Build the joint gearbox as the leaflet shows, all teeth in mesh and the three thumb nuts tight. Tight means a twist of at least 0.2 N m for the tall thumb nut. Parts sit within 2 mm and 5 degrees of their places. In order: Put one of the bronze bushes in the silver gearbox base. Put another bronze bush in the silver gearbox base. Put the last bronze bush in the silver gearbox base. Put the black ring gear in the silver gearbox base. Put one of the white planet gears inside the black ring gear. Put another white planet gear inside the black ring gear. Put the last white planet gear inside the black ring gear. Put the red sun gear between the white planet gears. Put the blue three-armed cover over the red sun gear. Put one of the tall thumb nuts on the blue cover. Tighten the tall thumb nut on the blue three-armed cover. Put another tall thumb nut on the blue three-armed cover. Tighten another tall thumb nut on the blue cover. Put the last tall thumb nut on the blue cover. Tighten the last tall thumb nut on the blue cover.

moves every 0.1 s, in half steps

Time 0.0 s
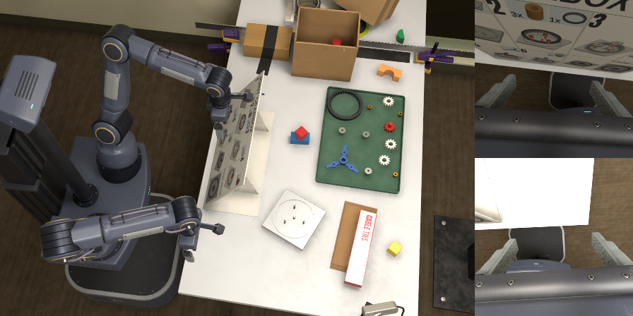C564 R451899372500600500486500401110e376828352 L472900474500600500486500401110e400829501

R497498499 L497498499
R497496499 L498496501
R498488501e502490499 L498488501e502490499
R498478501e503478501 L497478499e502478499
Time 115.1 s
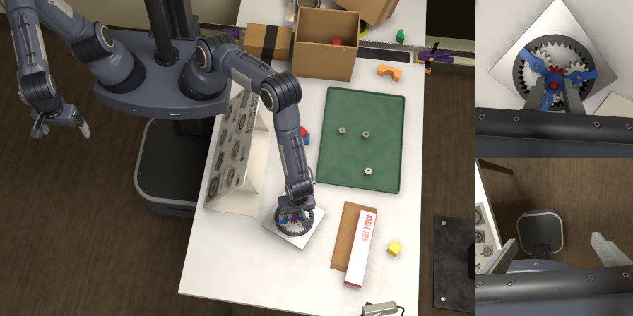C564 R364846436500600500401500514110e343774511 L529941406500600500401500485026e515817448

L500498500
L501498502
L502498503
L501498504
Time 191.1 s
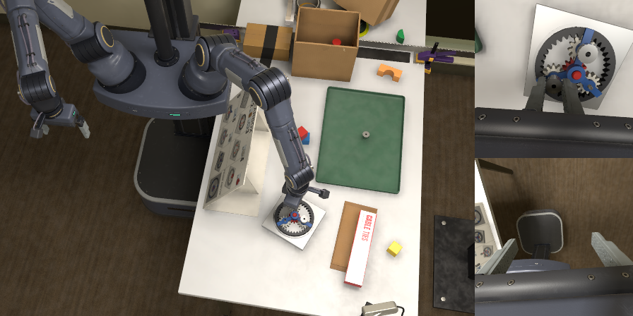C564 R364846436500600500401500514110e343774511 L530938415500600500448500414023e508811447

L499498503500610500500
L499498503500610500500
L499498503500606500500
L499498503500608500500
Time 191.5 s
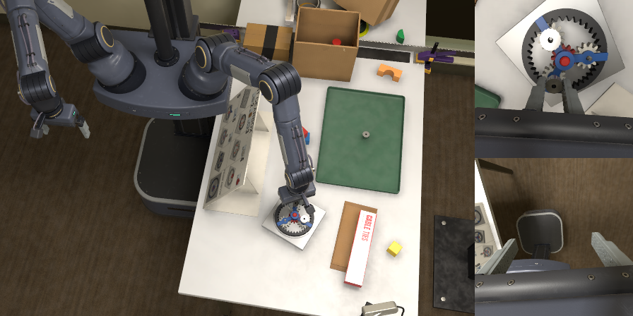C564 R364846436500600500401500514110e343774511 L530938415500600500402500479023e515812452

L499498503500608500500
L499498503500610500500
L499498503500610500500
L499498503500608500500
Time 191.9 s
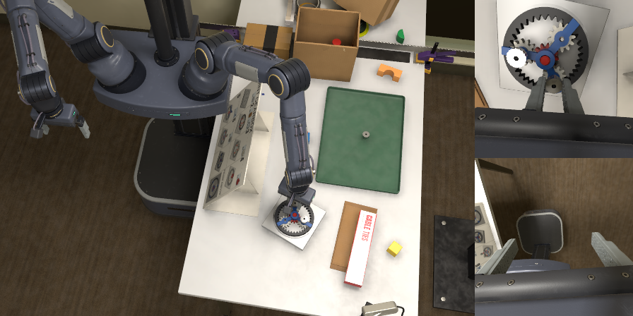C564 R364846436500600500401500514110e343774511 L530938415500600500418500557023e521813456

L499498503500610500500
L499498503500610500500
L499498503502610499500
L499498503502608499500
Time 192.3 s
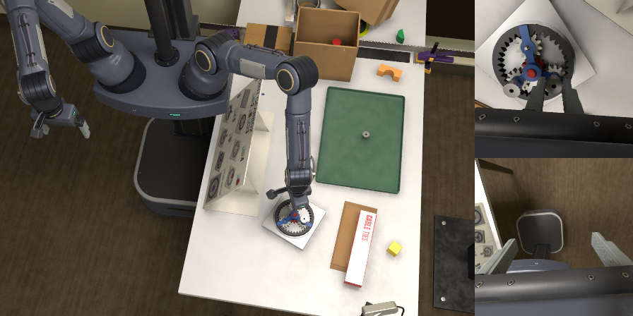C564 R364846436500600500401500514110e343774511 L530938415501600500485500599023e527816460

L498498501501606502500e532520522
L498498501501610502500
L499498503500608500510
L499498503500598500507
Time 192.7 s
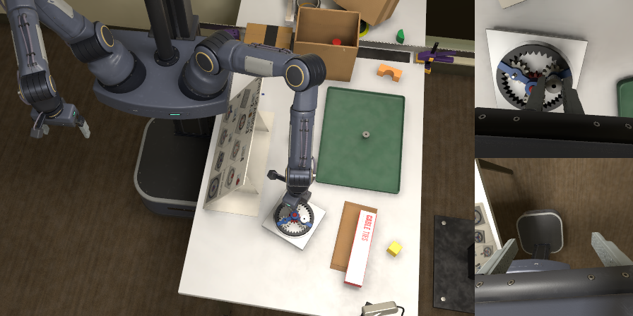C564 R364846436500600500401500514110e343774511 L530938415501600500561499579023e533819465

L499498503500582500500
L499498503500548500500
L498500501500516500500
hold
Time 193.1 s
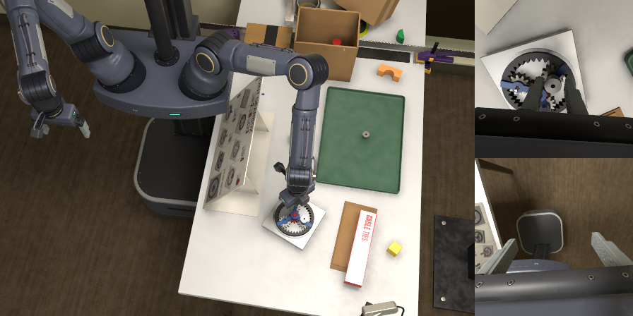C564 R364846436500600500401500514110e343774511 L530939415501600500582499558030e535821467

hold
hold
hold
L498496501500468500500
L498496501500434500500
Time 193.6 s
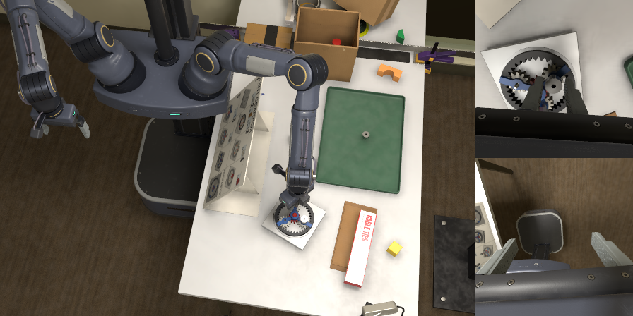C564 R364846436500600500401500514110e343774511 L530938415500600501571499570030e534821466

L498498501500410500500
L499498503500400500500
L499498503499392498500
L498498501499392498500
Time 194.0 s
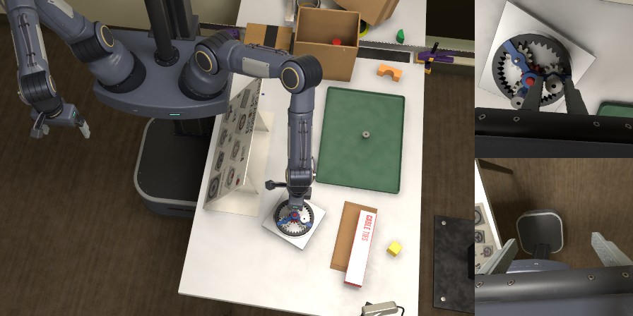C564 R364846436500600500401500514110e343774511 L530939415500600501504499600030e530817462

L498498501500390500500
L498498501500392500500
L499498503499390498500
L499498503499392498500
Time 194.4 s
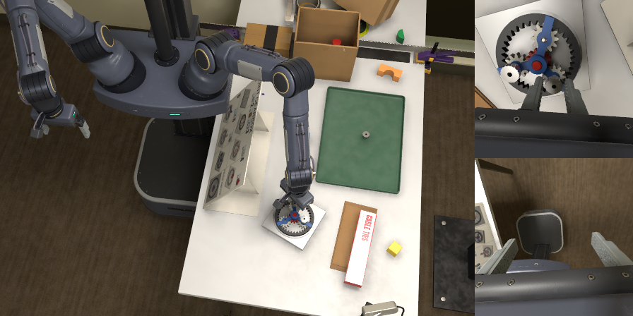C564 R364846436500600500401500514110e343774511 L530939415501600500430500572030e524814458

L499496503500390500500e477494484
L498496501500392500500
L498498501500392500500
L498498501500392500500
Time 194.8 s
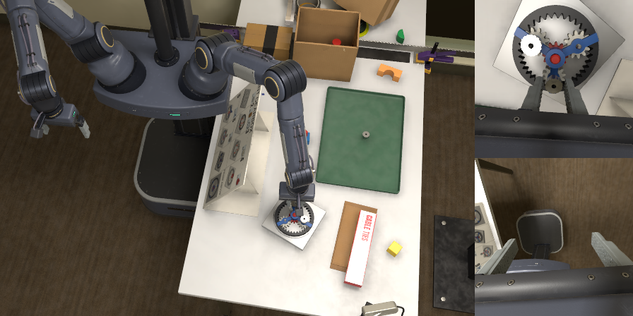C564 R364846436500600500401500514110e343774511 L530939415500600500400500498030e518813454

L499498503500392500500
L499498503499392498500
L499500503500392500500
L498500501500390500500
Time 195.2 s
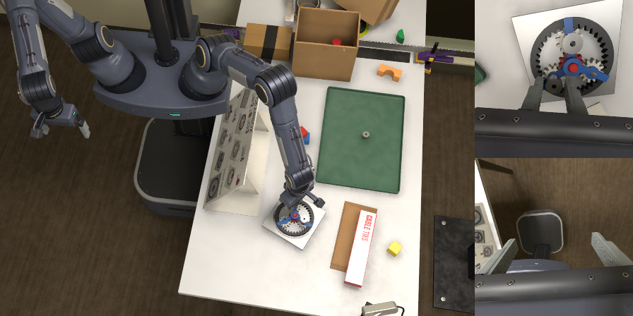C564 R364846436500600500401500514110e343774511 L530939415500600501433500426030e512812450

L498498501500394500500
L498496501499394498500
L499498503499390498500
L499500503500390500500
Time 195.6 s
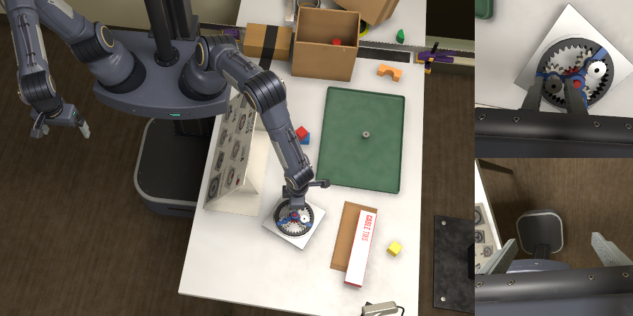C564 R364846436500600500401500514110e343774511 L530939415500600500508500400030e505812445

L499498503500392500500
L499498503500394500500
L498498501500394500500
L500498500499392498470
